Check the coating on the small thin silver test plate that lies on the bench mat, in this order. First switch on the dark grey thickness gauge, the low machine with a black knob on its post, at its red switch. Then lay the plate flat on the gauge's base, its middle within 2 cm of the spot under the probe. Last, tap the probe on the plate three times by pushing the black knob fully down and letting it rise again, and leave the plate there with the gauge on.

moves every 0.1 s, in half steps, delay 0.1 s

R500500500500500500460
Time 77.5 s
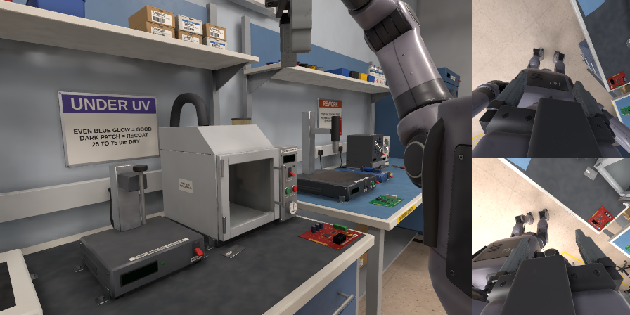C507 R527476368501600500503500600094e583455397 L525469295500600500502500600094e553449238

R496510504500502500460
R487526511500506502460e491518525
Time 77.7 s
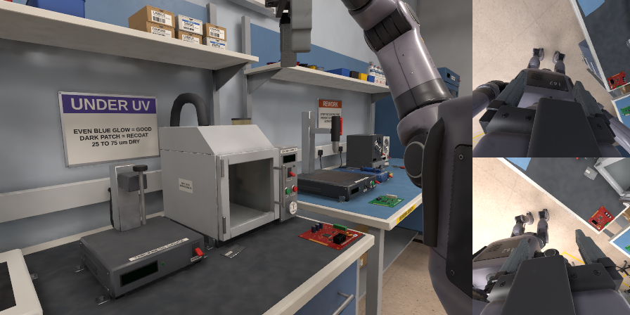C507 R526476368501600500503500600094e583455397 L525469295500600500502500600094e553449238

R475550523500512506500e488530539
R464574532500518508467
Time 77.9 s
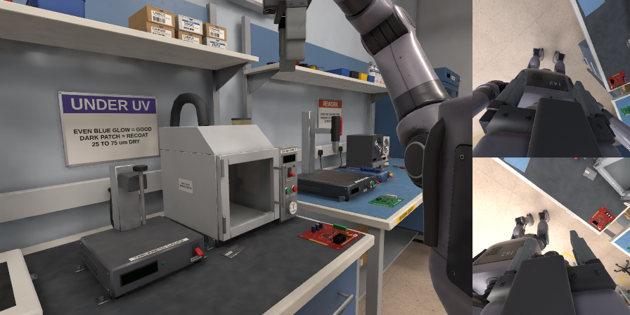C507 R525480369499600500506500600059e582457399 L525469295500600500502500600094e553449238

R458586536502520508500
R456588536501522510500
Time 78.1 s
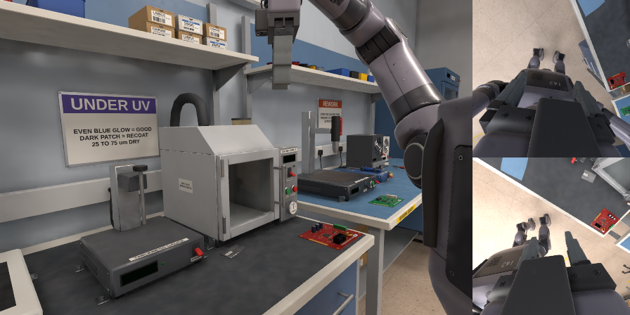C507 R521489373497600500513500599053e581460404 L525469295500600500502500600094e553449238

R456590538501522510500
R456590540501522510500
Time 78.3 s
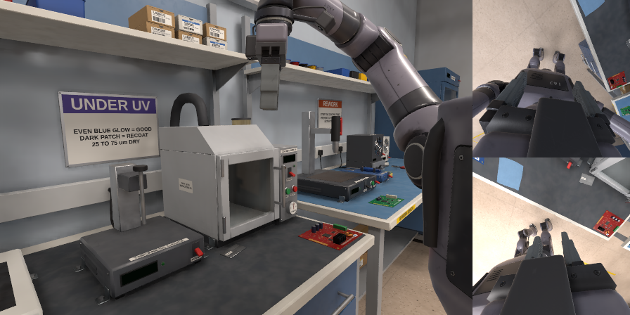C507 R516499377493600501521500598041e581464407 L525469295500600500502500600094e553449238

R456590540503522510500
R458588540503522510500
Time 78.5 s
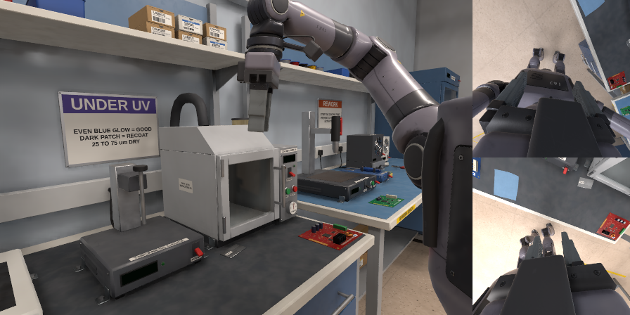C507 R511509381490599503529500596041e580467411 L525469295500600500502500600094e553449238

R458588540503520510500
R458588540503520510500
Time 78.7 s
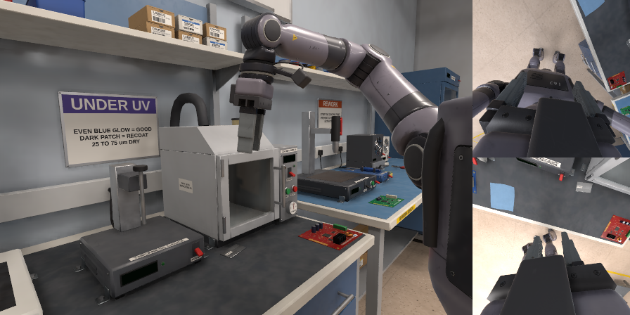C507 R507518385487599505537500593041e579471414 L525469295500600500502500600094e553449238

R458588538504522508500
R456590538504522508500
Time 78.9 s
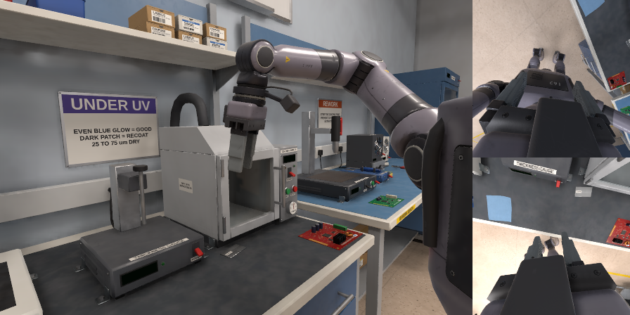C507 R502528389484598508544500590041e577474416 L525469295500600500502500600094e553449238

R456588540505522510500
R458588540505522510500
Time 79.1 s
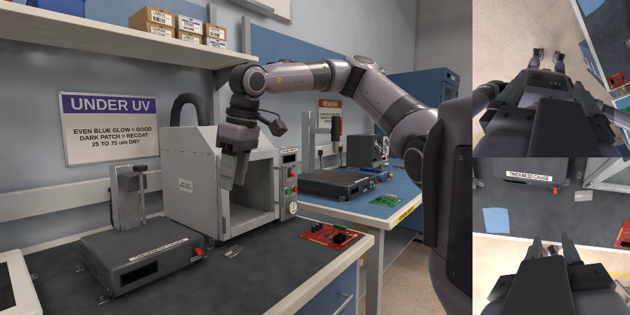C507 R498538393482598510551500586041e574476417 L525469295500600500502500600094e553449238

R458590540506522508500
R456588542506522508500
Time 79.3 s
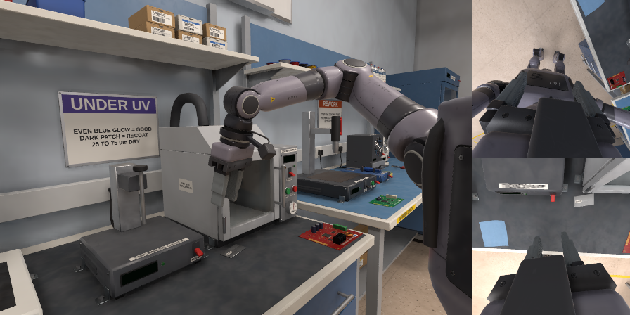C507 R494547397480597514558500582041e571477417 L525469295500600500502500600094e553449238

R456588542506520508500
R458586540506520508500
